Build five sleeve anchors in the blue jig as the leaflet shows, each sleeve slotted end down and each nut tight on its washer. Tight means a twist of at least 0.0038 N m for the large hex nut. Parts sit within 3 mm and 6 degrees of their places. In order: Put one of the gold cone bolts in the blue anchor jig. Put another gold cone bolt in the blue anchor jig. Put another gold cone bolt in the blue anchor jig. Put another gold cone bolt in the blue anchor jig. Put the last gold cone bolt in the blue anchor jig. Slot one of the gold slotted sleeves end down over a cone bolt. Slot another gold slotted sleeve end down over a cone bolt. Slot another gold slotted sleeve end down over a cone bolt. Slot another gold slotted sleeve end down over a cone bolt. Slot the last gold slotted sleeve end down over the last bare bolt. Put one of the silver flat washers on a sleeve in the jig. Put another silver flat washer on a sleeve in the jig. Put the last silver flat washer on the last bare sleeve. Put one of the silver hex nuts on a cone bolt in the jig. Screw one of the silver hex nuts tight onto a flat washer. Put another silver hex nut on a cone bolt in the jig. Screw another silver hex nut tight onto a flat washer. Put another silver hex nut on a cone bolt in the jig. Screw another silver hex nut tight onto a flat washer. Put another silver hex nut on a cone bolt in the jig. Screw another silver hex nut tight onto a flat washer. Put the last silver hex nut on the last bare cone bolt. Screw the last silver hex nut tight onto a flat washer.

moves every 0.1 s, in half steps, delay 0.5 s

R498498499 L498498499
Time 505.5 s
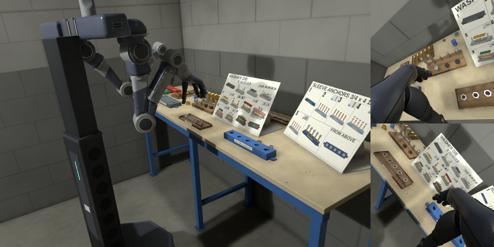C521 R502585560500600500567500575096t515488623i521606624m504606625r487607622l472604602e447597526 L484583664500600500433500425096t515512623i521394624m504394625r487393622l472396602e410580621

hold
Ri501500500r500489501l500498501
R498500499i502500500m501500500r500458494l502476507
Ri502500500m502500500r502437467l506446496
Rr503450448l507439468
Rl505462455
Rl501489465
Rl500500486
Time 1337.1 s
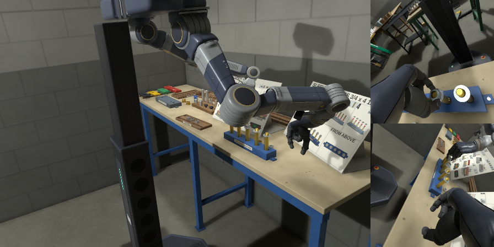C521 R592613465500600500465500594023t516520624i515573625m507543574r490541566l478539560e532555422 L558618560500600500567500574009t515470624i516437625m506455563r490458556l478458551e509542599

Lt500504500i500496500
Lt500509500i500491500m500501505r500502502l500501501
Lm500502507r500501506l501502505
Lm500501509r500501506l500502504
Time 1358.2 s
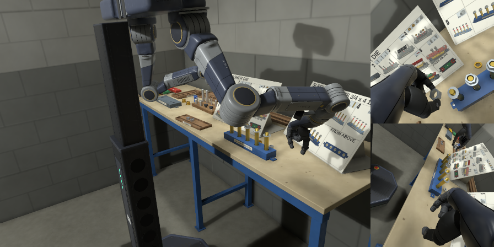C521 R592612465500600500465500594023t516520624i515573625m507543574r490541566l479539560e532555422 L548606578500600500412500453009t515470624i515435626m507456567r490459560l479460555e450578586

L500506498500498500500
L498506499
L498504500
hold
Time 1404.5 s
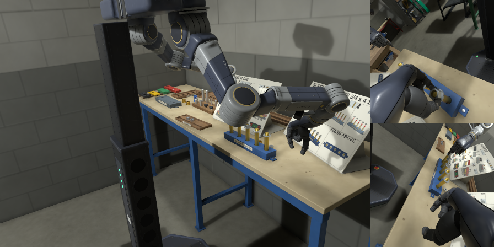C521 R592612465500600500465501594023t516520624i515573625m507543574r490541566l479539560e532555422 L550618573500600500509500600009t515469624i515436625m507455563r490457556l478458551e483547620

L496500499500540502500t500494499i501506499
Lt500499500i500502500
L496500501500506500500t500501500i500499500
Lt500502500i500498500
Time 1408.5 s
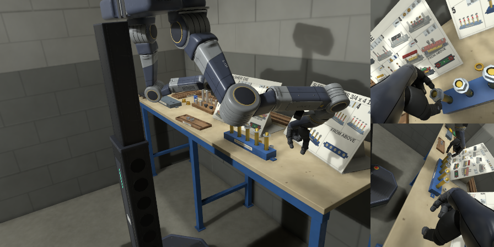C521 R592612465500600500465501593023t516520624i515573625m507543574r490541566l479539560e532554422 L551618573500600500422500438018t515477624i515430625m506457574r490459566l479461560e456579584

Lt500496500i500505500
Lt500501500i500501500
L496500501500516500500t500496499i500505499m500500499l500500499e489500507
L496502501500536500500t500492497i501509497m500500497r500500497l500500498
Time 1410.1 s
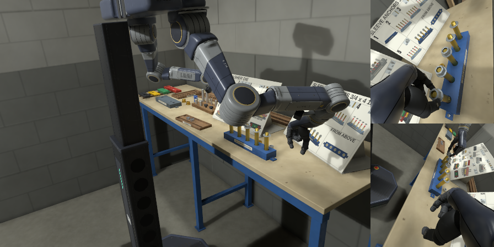C521 R592612465500600500465500594023t516520624i515573625m507543574r490541566l479539560e532554422 L550618573500600501409499541009t515470624i515436625m506456568r490459560l479460554e456560616

L500500498499586502500m500499499r500499499l500499499
L500500498499588502500e590482471
L497500497499588502500
L498500499500584500500
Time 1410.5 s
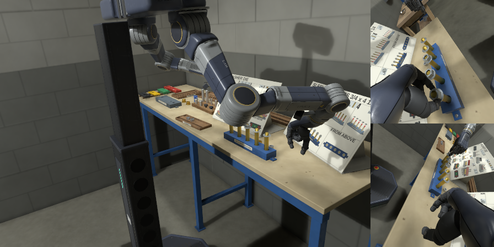C521 R592612465500600500465501594023t516520624i515573625m507543574r490541566l479539560e532554422 L550618573500600501447499585009t515470624i515436625m506456564r490458557l479459552e469547626

L498500499500580500500e581476452
L496500499500572502500
L495500497500560502500
L498500499500550500500
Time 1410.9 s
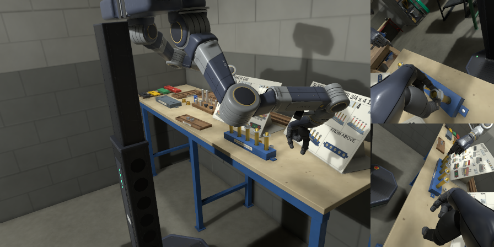C521 R592613465500600500465501594023t516520624i515573625m507543574r490541566l479539560e532555422 L550618573500600500509500600009t515470624i515436625m506455563r490457556l478458551e484545621

L496500501500538500500t501493499i501507498
L496500501500520500500t500498500i500502500
Lt500501500i500499500
Lt500502500i500498500
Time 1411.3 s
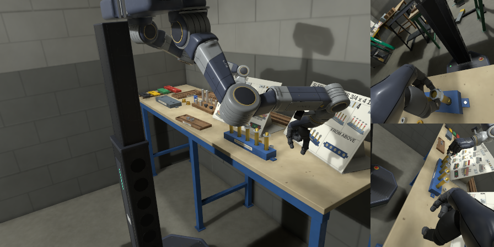C521 R592613465500600500465500594023t516520624i515573625m507543574r490541566l479539560e532554422 L550618573500600500566500575009t515470624i515436625m506455563r490457556l478458551e503539609

Lt500503500i500497500
Lt500505500i500494500m500500501r500500501l500500501
Lt500509500i500491500m500502504r500500503l501502503
Lm500502507r500501503l501502505
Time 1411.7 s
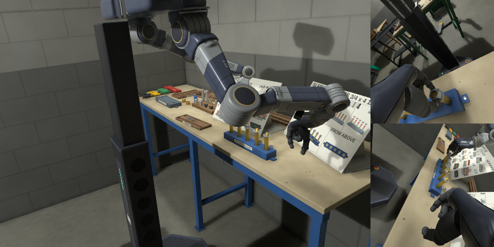C521 R592613465500600500465500594023t516520624i515573625m507543574r490541566l479539560e532554422 L550618573500600500578500562010t515471624i515436626m506455563r490457556l478458551e506539606

Lm500501507r500502506l500501503
Lm500500506r500501504l500501502
Lm500499504r500500504l500500502
Lr500500503
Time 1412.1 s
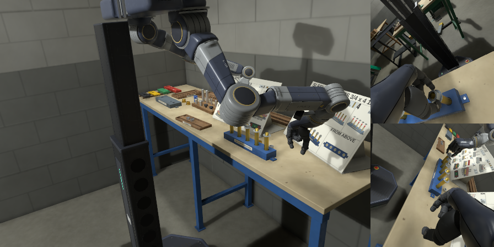C521 R592612465500600500465500594023t516520624i515573625m507543574r490541566l479539560e532554422 L550619573500600500578500562017t515475624i515431626m506455564r490458556l478458552e507539606

L496498501500492500500l500500502
L496498499502468500500m500500501r500500502l500500502e484502520
L496498499500444500500r500500502
L496498501500424500500l501500502
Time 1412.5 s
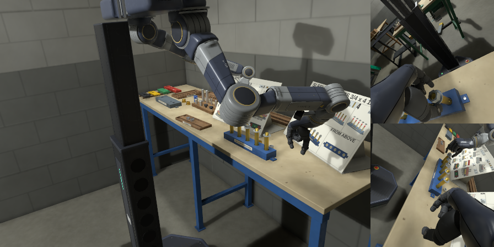C521 R592612465500600500465500594023t516520624i515573625m507543574r490541566l479539560e532554422 L550619573500600500578500562025t514481624i515425626m506457572r490459562l478461556e507539606

L496500501500412498500e424522551
L497498503500408498500
L496498501500406500500e409524542
L498500499500402500500
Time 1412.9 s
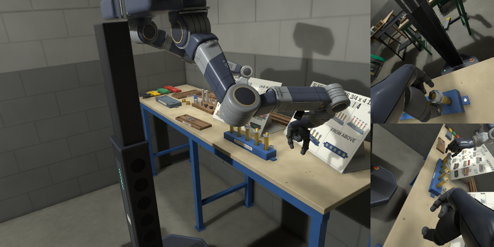C521 R592613465500600500465500594023t516520624i515573625m507543574r490541566l479539560e532554422 L550618573500600501567499575026t515482624i515425626m506456574r490459565l478460558e505539608

L498498499500404498500e416514526
L498498500500412498500
L496500501500418500500e436524499
L498500499500420500500
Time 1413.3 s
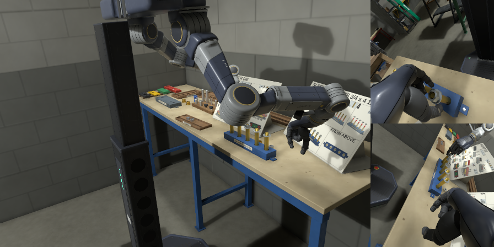C521 R592612465500600500465500594023t516520624i515573625m507543574r490541566l479539560e532554422 L550618573500600501505499600026t515482624i515425626m506456574r490459566l479461560e488544619

L498498499500422500500e448548471
L498498499500422498500
L500500500500418498500
L500500502502414500500
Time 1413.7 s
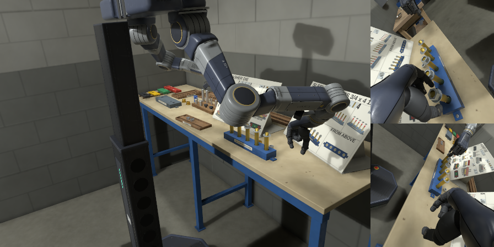C521 R592612465500600500465500594023t516520624i515573625m507543574r490541566l479539560e532555422 L550619573500600501440499580026t515482624i515425626m506456574r490459566l479461560e470547625

L499500502502410501500
L499500502502406501500t501498500i500503500
L497502503502412501500e515546390
L494504501502424501500t500499500i500502500
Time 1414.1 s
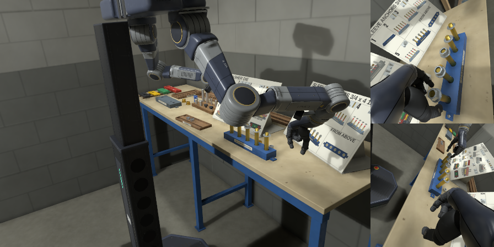C521 R592612465500600500465500594023t516520624i515573625m507543574r490541566l479539560e532555422 L550618573500600500405500531026t515482624i515425626m506456574r490459566l479461560e457558618

L492504502502450501500t500498500i500503500
L492504502500480502500t500494499i500507498m500500499r500500498l500500499
Lt500501500i500501500m500500501r500501500l500501500
Lt500497499i500504499m500500499r500500499l500500499
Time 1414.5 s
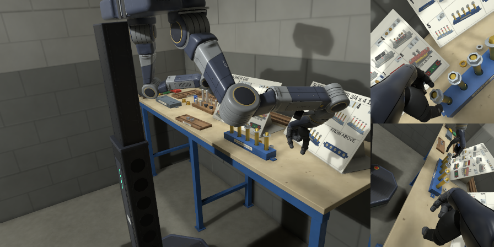C521 R592612465500600500465500594023t516520624i515573625m507543574r490541566l479539560e532555422 L551618573501600500410500457024t515480624i515427626m506456574r490459566l479461560e452578587

Lt500501500i500499500m500500501r500500501l500500501
Lt500495500i500504500m500500499r500500499l500500499
Lt500497501m500500501r500500501l500500501
hold
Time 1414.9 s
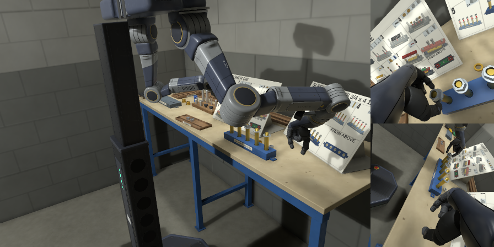C521 R592613465500600500465500594023t516520624i515573625m507543574r490541566l479539560e532555422 L551618573500600500422500438018t515477624i515431625m506457574r490459566l479461559e455579582

Lt500497500i500504500
Lt500495500i500504500
Li500504500
Lt499500500i499500500
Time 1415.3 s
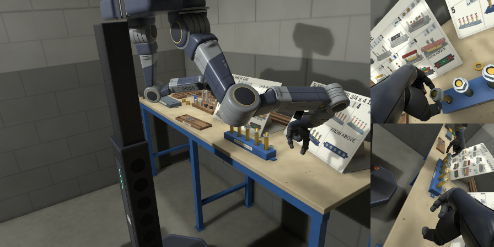C521 R592612465500600500465500594023t516520624i515573625m507543574r490541566l479539560e532555422 L551618573500600500422500438016t515476624i515432625m506457574r491460566l479461559e455579583

Lt500497499i500505499m500500499r500500499l500500499
Lt500492498i501509497m500500497r500500497l500500497
L496500501500506500500t501489497i502512496
L496500501500522500500i502510497m500500497r500500497l501500497
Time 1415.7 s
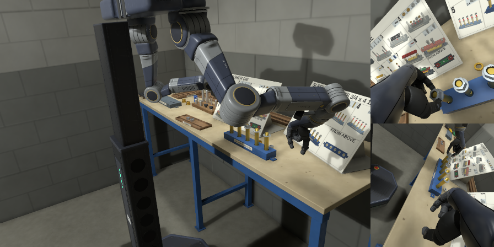C521 R592612465500600500465500594023t516520624i515573625m507543574r490541566l479539560e532555422 L551618573500600500422500438011t515472624i515435626m506457574r490460567l479461560e455579583

L496500501500542500500t501488497i501510497m500500497r500500497l501499497e477496514
L498500500500558500500i501510497m500500497
L496500501500570500500m500500497r499500497l500500498e487472583
L494500501500580500500m500500497r499500497l500500498
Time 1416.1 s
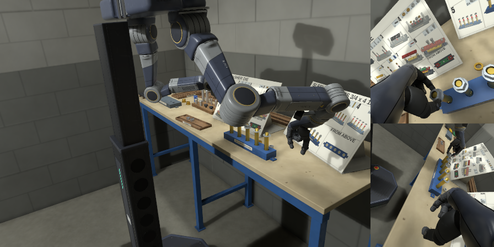C521 R592612465500600500465500594023t516520624i515573625m507543574r490541566l479539560e532555422 L551618573500600500421500439010t515472624i515437625m506457572r491460565l479461558e455579583

L494502501498584500500
L496502501498584500500m500500497r500499497l500499498
L496502501498582500500
L496502501498580500500
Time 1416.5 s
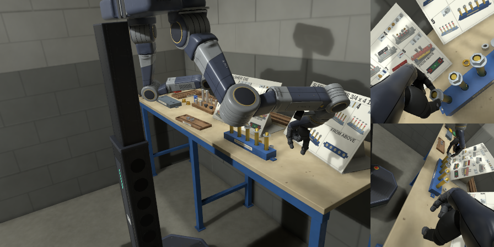C521 R592612465500600500465500594023t516520624i515573625m507543574r490541566l479539560e532554422 L551618573500600501405500470009t515471624i515437625m507456569r491460561l479460555e451578587

L498502500499578502500t502489497m500499498r500499499l500499499
L500502500500580502500
L500502500500582500500
L498500499498584500500r500499499
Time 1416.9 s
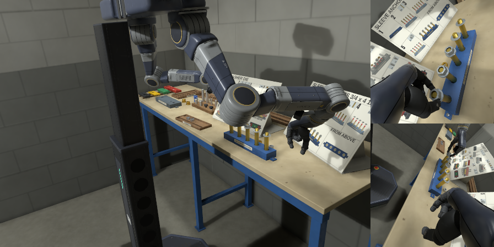C521 R592612465500600500465500594023t516520624i515573625m507543574r490541566l479539560e532555422 L550619573500600501406499533009t515471624i515437625m507456565r490459558l479459553e454565611

L496500499498586500500
L498502499498588500500
L498502499499588502500e593478466
L497500497500586502500
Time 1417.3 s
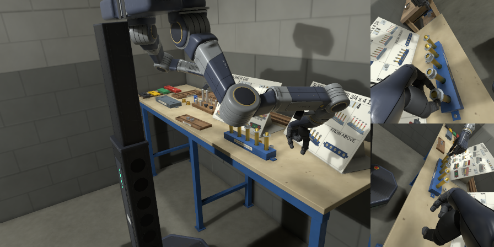C521 R592612465500600500465501594023t516520624i515573625m507543574r490541566l479539560e532555422 L550619573500600502441498581009t515471624i515437625m507455563r490458557l478458551e467549625

L497500497500584502500
L498500499500576502500e575478454
L498500499500564500500
L496500499500554500500
